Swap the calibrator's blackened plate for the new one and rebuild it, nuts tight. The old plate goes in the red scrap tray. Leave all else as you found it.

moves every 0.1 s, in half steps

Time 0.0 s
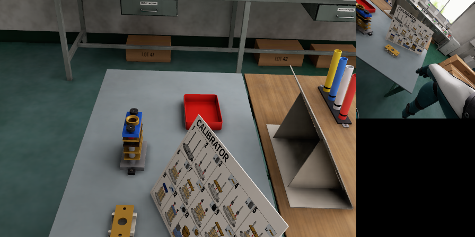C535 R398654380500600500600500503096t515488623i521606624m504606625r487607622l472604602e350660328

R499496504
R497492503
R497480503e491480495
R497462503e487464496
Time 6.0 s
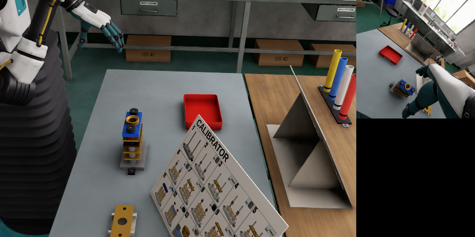C535 R446624519501600501600499502096t515488623i521606624m504606625r487607622l472604602e395632471

E488501
E463503
E429507
E397510
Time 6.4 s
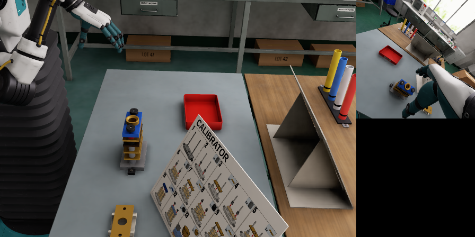C535 R446624519500600501600499502096t515488623i521606624m504606625r487607622l472604602e395632471

E378512
E375512
E389510
E419507
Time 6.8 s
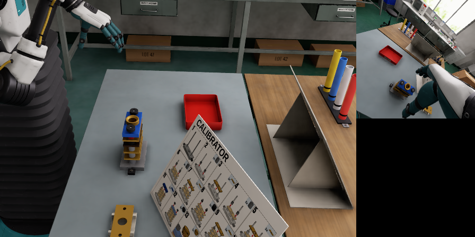C535 R446624519501600501600499502096t515488623i521606624m504606625r487607622l472604602e395632471

hold
hold
hold
hold
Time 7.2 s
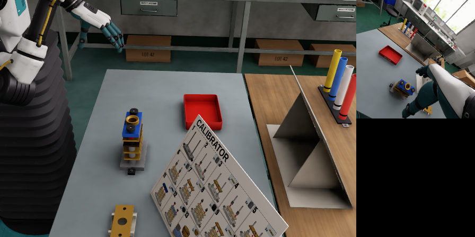C535 R446624519501600501600499502096t515488623i521606624m504606625r487607622l472604602e395632471

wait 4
R499498505
R497498506503500501500
R494500510504500502500
R491502512507498505500
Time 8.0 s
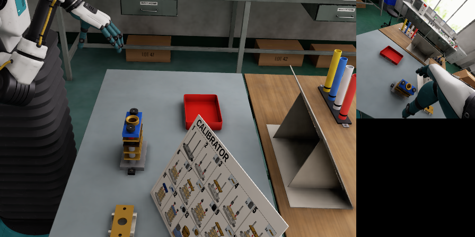C535 R445625520499600503600500502096t515488623i521606624m504606625r487607622l472604602e394632471

R490506515509498507500
R489506516511498507500
R486506520512500509500
R481508523515498510500
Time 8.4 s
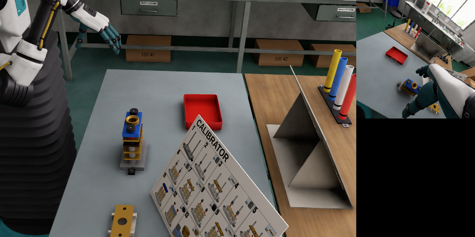C535 R443626522495599509600505504096t515488623i521606624m504606625r487607622l472604602e393633470

R477508525517498513500
R476508526520500514500
R473508530522500517500
R470508532523500519500
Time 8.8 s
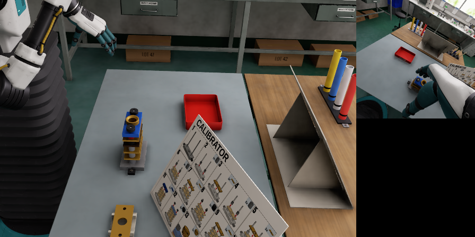C535 R437629528484596524599515506096t515488623i521606624m504606625r487607622l472604602e391634469

R466506534527500522500
R464502533529502525500
R461498532531502528500
R459494533533504532500
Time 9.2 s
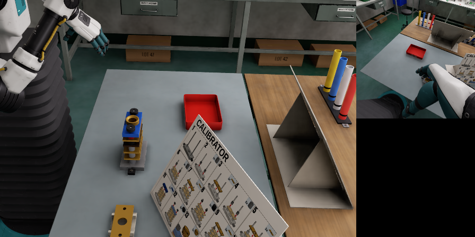C535 R429629535469585542595530509096t515488623i521606624m504606625r487607622l472604602e387636468

R457490534534506534500
R455486533534506538500
R455480533536506542500
R457474530536508546500
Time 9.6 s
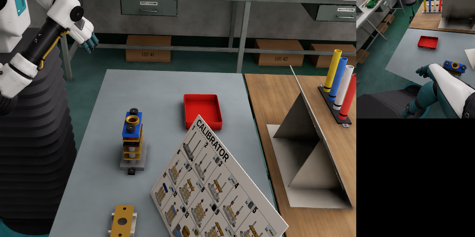C535 R420626542452562561585551515096t515488623i521606624m504606625r487607622l472604602e383637467

R460468526535510549500
R462460522536512553500
R465454520539514558500
R472448516537514564500
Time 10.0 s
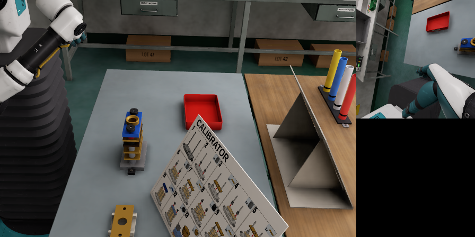C535 R412617546442525577563573524096t515488623i521606624m504606625r487607622l472604602e377637465

R480442509537514567500
R489438504537514571500
R498436497537514576500
R510436489536514581500
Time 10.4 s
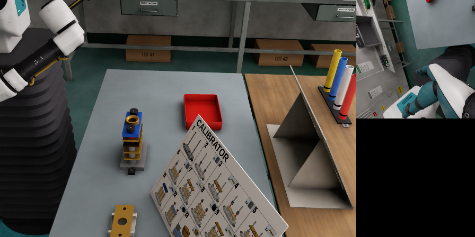C535 R410603546449477583526588540096t515488623i521606624m504606625r487607622l472604602e372636463

R522436482535512584500
R532438475534510586500
R544444468534510589500
R556452460534508594500
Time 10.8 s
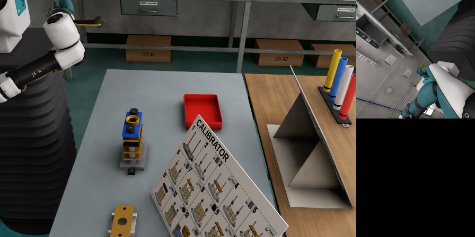C535 R417592541477441577485581557096t515488623i521606624m504606625r487607622l472604602e366635461

R566464454535506595500
R575474447536504597500
R584488442537502599500
R590502436541500601500
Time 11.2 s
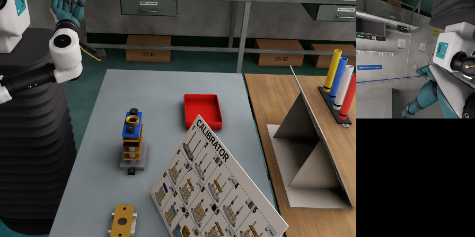C535 R435586527532425558442533575096t515488623i521606624m504606625r487607622l472604602e361633459

R592520432543500602500
R598540429544500604500
R604562428546502607500
R606586428549506608500
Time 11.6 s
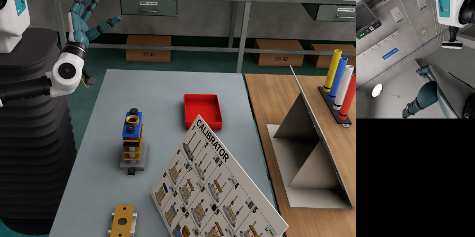C535 R456596512578450538443466574096t515488623i521606624m504606625r487607622l472604602e356631458

R599604440544512604500
R583606460533518587500
R565594481517520569500
R553578495505522553500
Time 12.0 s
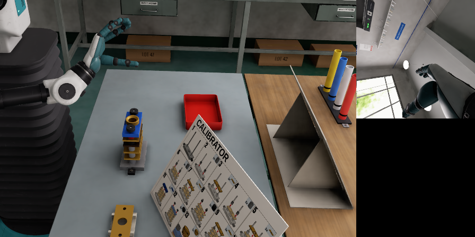C535 R472618503598495521481429567096t515488623i521606624m504606625r487607622l472604602e352635459

R545566502495522542500
R538554506488524535500
R534544506485524530500
R531536505483524526500
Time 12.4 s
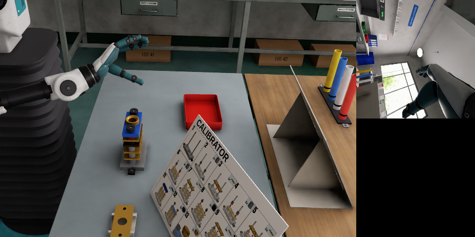C535 R479630502598519506509432573096t515488623i521606624m504606625r487607622l472604602e352643464

R527532503483524526500
R522528499482524524500
R519526496484524523500
R515524494485524522500
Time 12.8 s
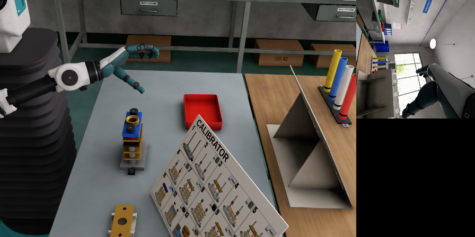C535 R483637501593534487532443576096t515488623i521606624m504606625r487607622l472604602e355651470

R511522491486522524500
R506520490488522523500
R502518487489524525500
R496516489491524524500
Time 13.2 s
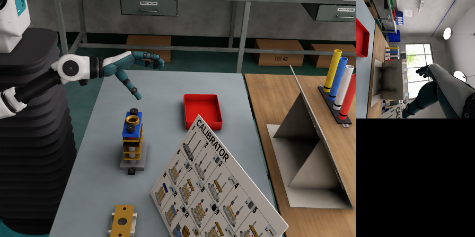C535 R483641497583547470551456574096t515488623i521606624m504606625r487607622l472604602e359658477

R493514488491522524500
R488514488493522523500
R487512489497522523500
R483512491500522523500
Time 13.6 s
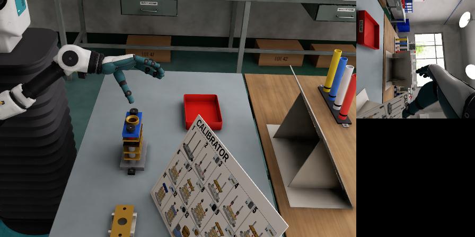C535 R480645494569558457568468566096t515488623i521606624m504606625r487607622l472604602e364663484

R483512491502522524500
R480514493505522525500
R480514498511520523500
R479514500516522523500
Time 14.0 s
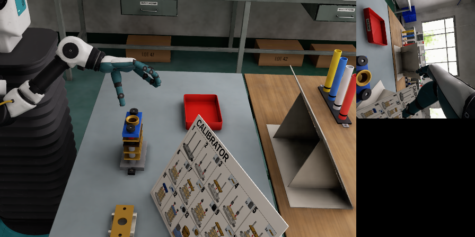C535 R476649492553570452581477554096t515488623i521606624m504606625r487607622l472604602e370667490

R481514504519522524500
R483516507523522524500
R484518512528522523500
R486516515532524523500
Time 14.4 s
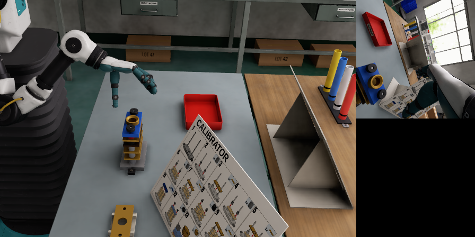C535 R472653493536583457590482540096t515488623i521606624m504606625r487607622l472604602e376668496

R488514519534524522500
R492512521534522519500
R494510522533522518500
R495506519530520515500
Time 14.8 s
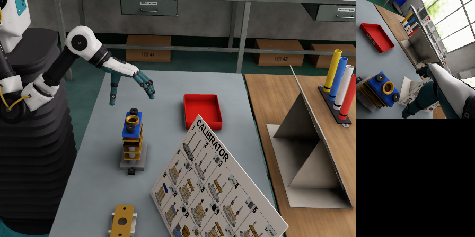C535 R470657498517596476597488519096t515488623i521606624m504606625r487607622l472604602e381668499

R497504518525518515500
R498502517521516513500
R498502517520514511500
R497500515518514508500
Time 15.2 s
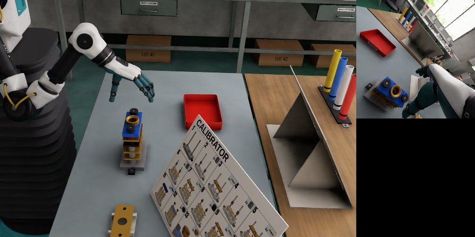C535 R469658501507599489600494508096t515488623i521606624m504606625r487607622l472604602e385667500

R498498513517512509500
R497498511511510507500
R499498510509508507500
R499498510507506505500
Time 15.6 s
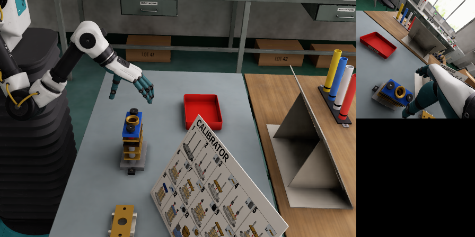C535 R469658503501600497600499501096t515488623i521606624m504606625r487607622l472604602e388666501

R500498507506504503500
R498498504504504502500
R498496504
hold
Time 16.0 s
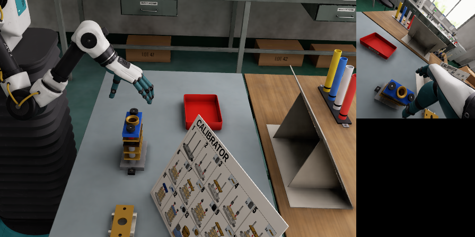C535 R469658504500600500600500498096t515488623i521606624m504606625r487607622l472604602e388666501

hold
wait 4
R498494504
hold
R499494505
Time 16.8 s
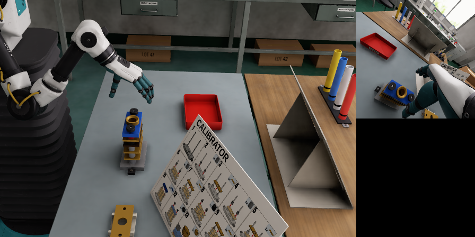C535 R469658504500600500600500498096t515488623i521606624m504606625r487607622l472604602e389666502

hold
hold
hold
hold
Ri501500500m501500500r500484501l500495502
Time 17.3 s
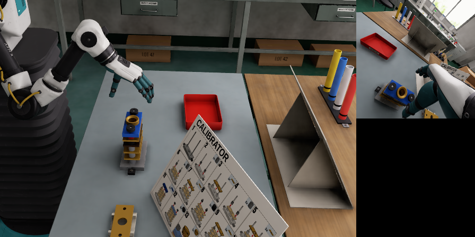C535 R469658504500600500600500498096t515488623i521606624m504606625r487607622l472604602e389666502

Ri502500500r500456492l502471507
Ri502500500m502500500r502438465l506442491
Rr503452448l507442463
Rr502479458l505467455
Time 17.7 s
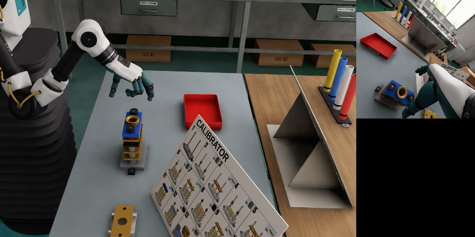C535 R469658504500600500600500498096t515488623i523606624m506606625r490540580l479540582e389666502

Rl501493467
Rr500500495l500500489
Rt500503501i501496501m500496500r500500496l500501495
R499504503t500512501i501485501m500488500
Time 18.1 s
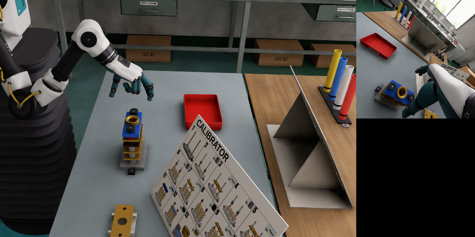C535 R469658504500600500600500498096t515488623i523605625m506605625r490540569l479538562e389666502

R499514503m500488500
R499530503t500512500i500489500m500488500
R501544502t500509500m500495500
R500550500i500496500m500495500
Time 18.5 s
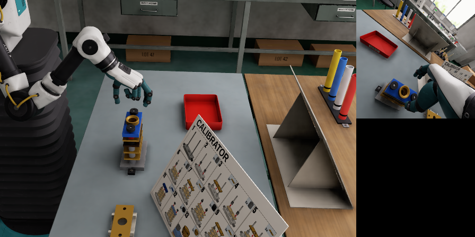C535 R469665504500600500600500498070t515505624i524589626m506591625r490540567l478539560e386668503

R500548500i500499500m500499500
R501540502t500513500i499494500m500493500r500501498l501500499
R501534502t500503500i500499500m500498500r500501499l501500500
R501532502t500498500m500498500
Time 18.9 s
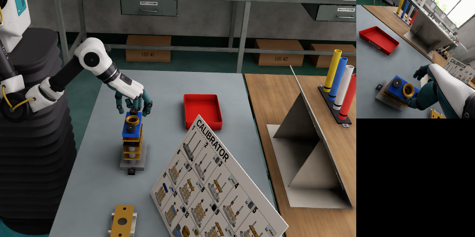C535 R469672504500600500600500498057t515513625i523585626m506586625r490540566l479540559e381670504

R499530503
R499526503
R498522501
R498512501
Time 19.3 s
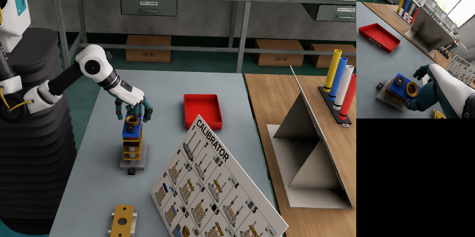C535 R469679504500600500600500498064t515507625i524586625m506587625r490541566l479540559e378672505

hold
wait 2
R499502503
R499506503
hold
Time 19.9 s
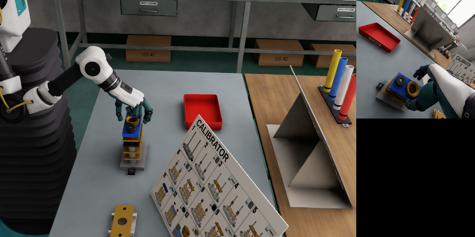C535 R469680504500600500600500498064t515507625i524586625m506587625r490541566l479540559e377672506

R498500504
hold
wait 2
Rt500504500i500495500m500495500
hold
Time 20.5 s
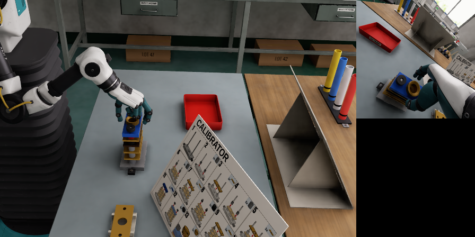C535 R469680504500600500600500498063t515508625i524585625m506586625r490541566l479540559e377673506

Ri500495500m500495500
Rt500504500i500495500m500495500
Ri500495500m500495500
Rt500504500i500495500m500495500
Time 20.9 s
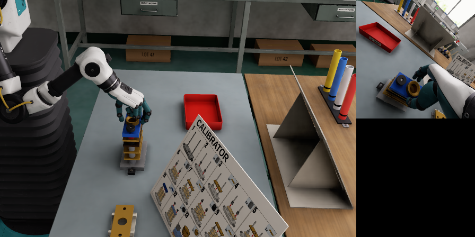C535 R469680504500600500600500498051t515513625i524578626m506579625r490541566l479540559e377673506

Rt500504500i500495500m500495500
Rt500504500i500495500m500495500
Rt500504500i500495500m500495500
Rt500505500i500495500m500495500
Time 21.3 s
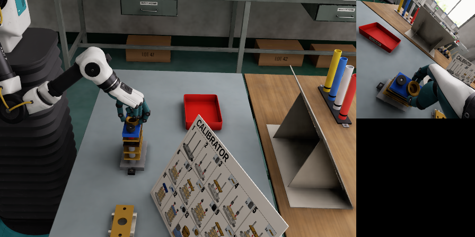C535 R469680504500600500600500498040t515517625i524572626m506573625r490541566l479540559e377673506

Rt500505500i500494500m500495500
Rt500503499i500498499m500499499
Rt500509499i499497499m500497499r500500499l500500499
R499498503t501514497i499494498m500494497r500500497l500500497
Rt501515497m500493498
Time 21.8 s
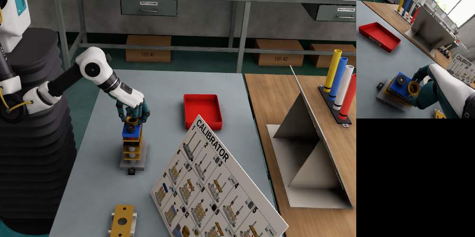C535 R469680504500600500600500498036t515519624i524570625m506571625r490540564l479540558e377673506

Rt501516497i499492499m500492498r500500497
Rt501515497r500500497l501501498
Rl501501498
Ri499492498r500500497l501501498
Rl500500498
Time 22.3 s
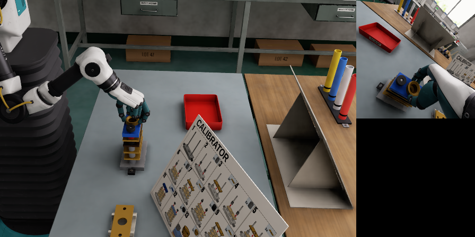C535 R469680504500600500600500498036t515519624i524570626m506571625r490540560l479541554e377673506

R499492503r500501497l500500498
R499486503
R499480503r500501498l500501498
R497478502
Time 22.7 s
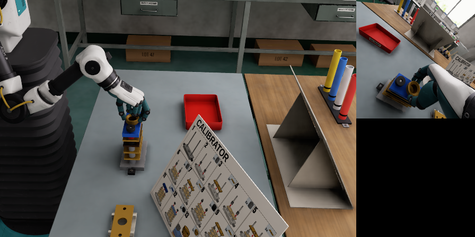C535 R469679504500600500600500498036t515519624i524570625m506571625r490541558l479541552e378672506

R497478502
R498474501r500501499
R501468502
R500460504
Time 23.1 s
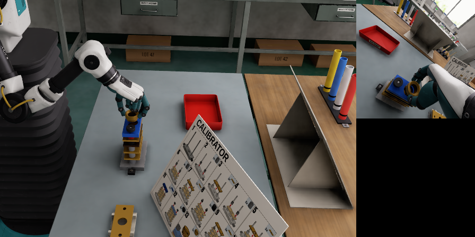C535 R469674504500600500600500498036t515519624i524570625m506571625r490542556l478542551e380671505

R500462504
R499468503
hold
R499490503
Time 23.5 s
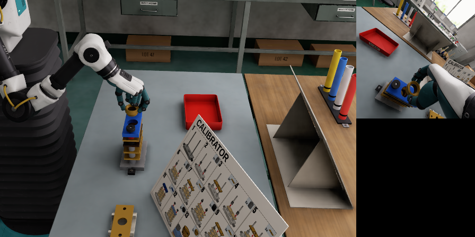C535 R469669504500600500600500498036t515519624i524570625m506571625r490542556l478542551e383670504

hold
hold
hold
R497498511500496500500
R495498524500492500500
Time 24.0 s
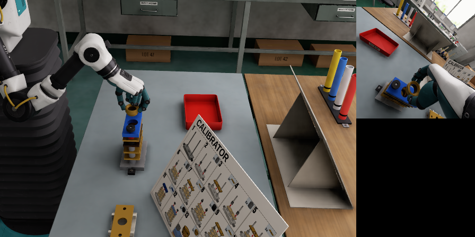C535 R469669505500600500600500499036t515519624i524570625m506571625r490542556l478542551e383670505

R491498544500486500500
R488496563500482500500
R485498581500476500500
R484502591500474500500
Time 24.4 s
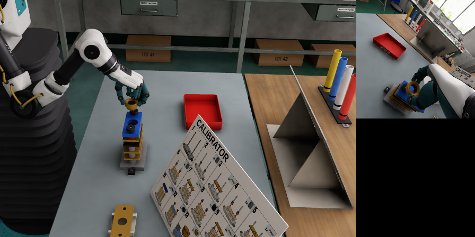C535 R468670515500600500599500511036t515519624i524570625m506571625r490542556l478542551e384673516

R483514593500470500500
R483524589500470500500
R482542580500472500500
R484558567500476500500
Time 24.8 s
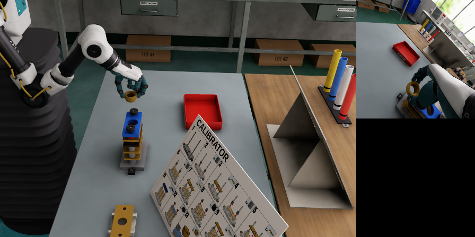C535 R465675532500600500595500530036t515519624i524570625m506571625r490542556l478542551e383675536

R484572551500478500500
R483578538500480500500
R485568525500486500500
R492538514
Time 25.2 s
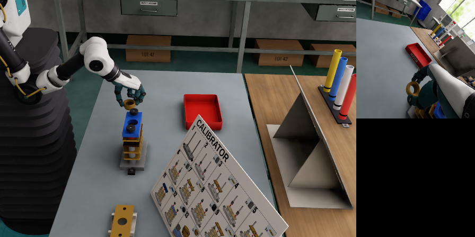C535 R462690540500600500591500542036t515519624i524570625m506571625r490542556l478542551e373678543

hold
hold
hold
R501502506500496500500
R504510511500492500500
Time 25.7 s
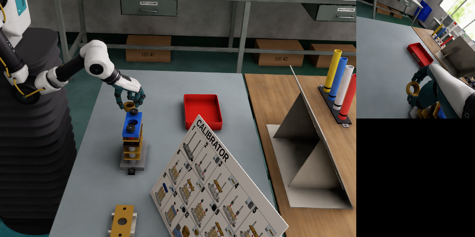C535 R462691541500600500590500543036t515519624i524570625m506571625r490542556l478542551e373678544

R511520519500486500500
R517526525502480499500
R523536531502472499500
R525544534502470499500
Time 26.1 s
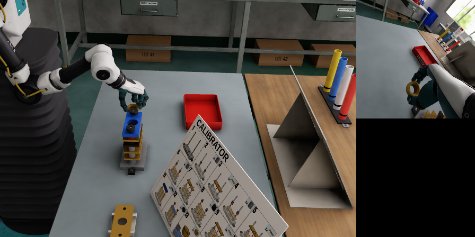C535 R465697545500600500584500554036t515519624i524570625m506571625r490542556l478542551e374678543

R519554528500478500500
R511558519500488500500
R504548507
R501534502
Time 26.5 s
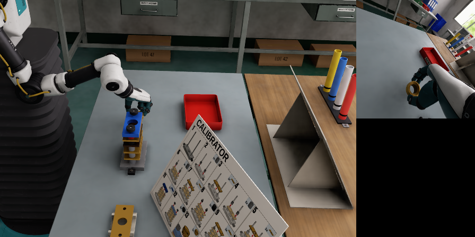C535 R468708549499600501577500563036t515519624i524570625m506571625r490542556l478542551e375677543

R498520501
R498514501
R498510501
R498508501
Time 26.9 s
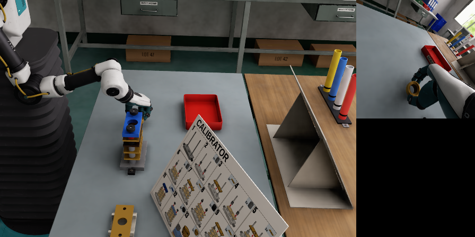C535 R468712549500600501578500563036t515519624i524570625m506571625r490542556l478542551e375678543

R498506504
R498506504
R498504504
hold
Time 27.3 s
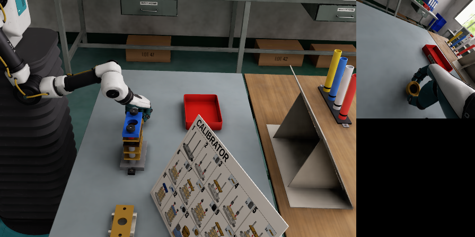C535 R468714549500600501578500563036t515519624i524570625m506571625r490542556l478542551e374678543

hold
hold
Rt500508499i499496499m500496499
Rt501500500i500499500m500499500
Rt500498500i500502500m500502500
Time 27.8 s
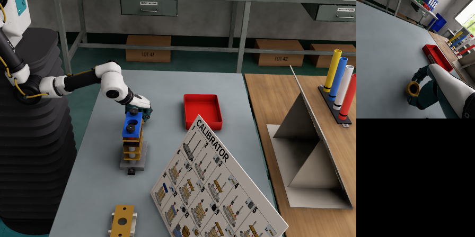C535 R468714549500600501578500563038t516517624i524570626m506571626r490542556l478542551e374678543

Rt500496500i500504500m500504500
Rt500491500i500513500m500512500r500499502l500499501
Rt500488500i500515500m500514500r500499504l500498504
Rt500494500i500511500m500510500l500499503
